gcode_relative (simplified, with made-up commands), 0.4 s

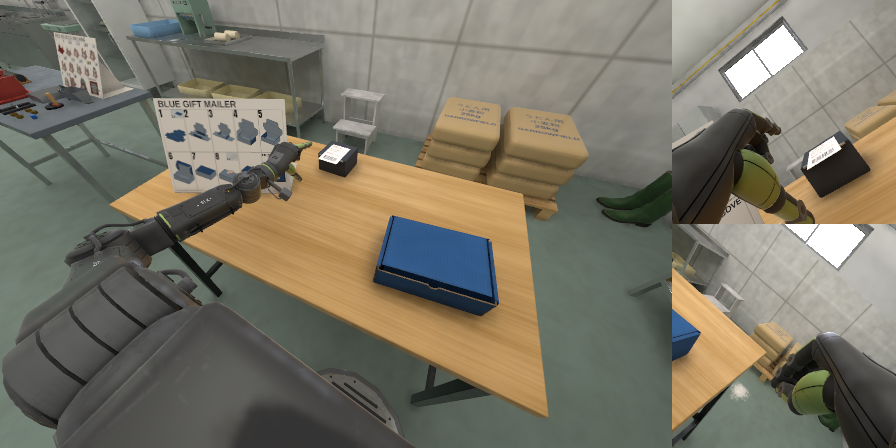R 450 -355 216, 46 21 -86, 79 35 51, 0, tips 14 49 122, 22 52 125, 4 50 124, -13 51 122, -28 53 109. L 573 457 126, 79 0 -61, -61 0 -79, 71, tips 15 12 123, 15 -104 124, 6 -43 74, -10 -40 66, -21 -39 60. Base. Head 31 49. Camera 87 41 536, 56 34 -75, 52 -85 0

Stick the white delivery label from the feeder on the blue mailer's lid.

T1 G91 G1 X0.0 Y0.0 Z0.0 A0.0 B0.0 C0.0 S0.5
T2 G91 G1 X-2.1 Y-12.7 Z-16.5 A-0.2 B1.4 C-3.6 S70.9
